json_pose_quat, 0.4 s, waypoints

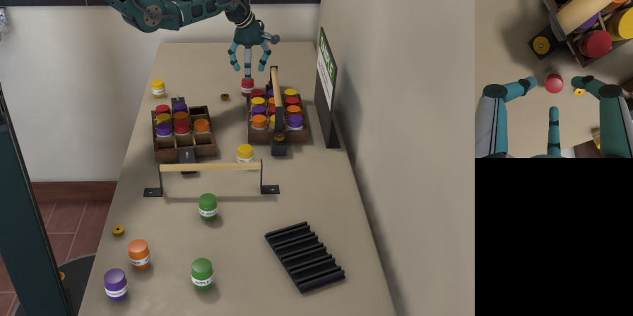R 627 125 927, 0 0 -100, -100 -2 0, 66, tips 0 -41 153, 36 21 152, -35 20 153. Base. Camera -4 -1166 1632, 34 74 -59, 91 -42 -1
{"arm": {"position": [0.627, 0.125, 0.927], "rotation": [0.000, 0.714, -0.701, 0.000], "gripper": 0.066, "thumb": [0.000, -0.041, 0.153], "index": [0.036, 0.021, 0.152], "middle": [-0.035, 0.020, 0.153]}, "base": [0.000, 0.000, 0.000]}

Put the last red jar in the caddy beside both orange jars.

{"arm": {"position": [0.625, 0.127, 0.899], "gripper": 0.054, "thumb": [0.000, -0.034, 0.153], "index": [0.032, 0.019, 0.152], "middle": [-0.029, 0.017, 0.153]}}
